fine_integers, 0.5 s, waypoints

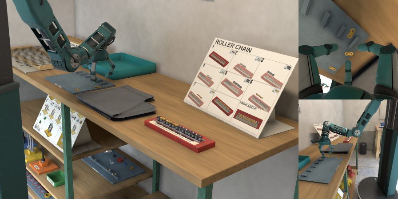R 568 63 48, 12 3 -99, -25 -97 -6, 56, tips 0 -36 143, 31 18 142, -33 19 144. Base. Camera -835 -966 551, 83 45 -33, 49 -87 3
56751,6332,4782,-30634,3971,-1759,5607,0,-3619,14280,3050,1761,14215,-3256,1880,14407,0,0,0

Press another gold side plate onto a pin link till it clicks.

54697,5513,3924,-31185,4048,-40,3164,0,-2577,13640,1918,1038,13649,-1992,1081,13662,-1,5,1
